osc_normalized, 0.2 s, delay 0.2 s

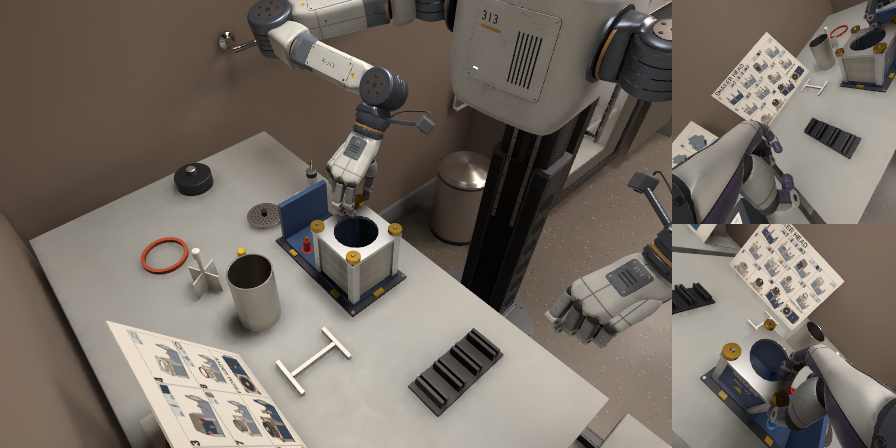R 426 -89 1033, 0 0 -100, 99 16 0, 41, tips 14 16 125, 24 72 125, 7 72 125, -10 40 66, -22 39 59. L 432 353 1099, 0 0 -100, -88 48 0, 20, tips 17 -23 106, 17 -72 108, 6 -44 74, -10 -40 66, -22 -39 59. Base. Camera 907 404 1678, -46 -53 -71, -73 68 -3

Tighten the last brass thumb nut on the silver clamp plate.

[0.083, -0.023, -0.003, 0.005, -0.004, 0.122, 0.32, 0.005, 0.019, -0.005, 0.000, 0.000, 0.000, 0.000, 0.000, 0.000, 0.000, 0.000, 0.000, 0.000, 0.000, 0.000, 0.000, 0.000, 0.000, 0.000, 0.000, 0.000, 0.59, 0.000, 0.000, 0.000, 0.000, 0.000, 0.000, 0.000, 0.000, 0.000, 0.000, 0.000, 0.000, 0.000, 0.000, 0.000, 0.000, 0.000, 0.000]
